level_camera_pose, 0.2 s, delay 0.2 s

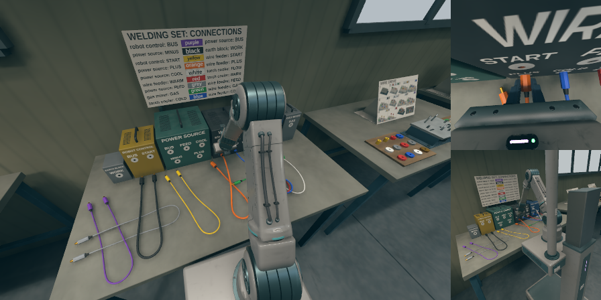R -20 624 660, -17 87 47, 94 0 34, 21. Base. Camera 680, 0 67 74, 100 0 0
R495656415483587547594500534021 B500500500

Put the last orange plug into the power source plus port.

R495656415483586547594500534035
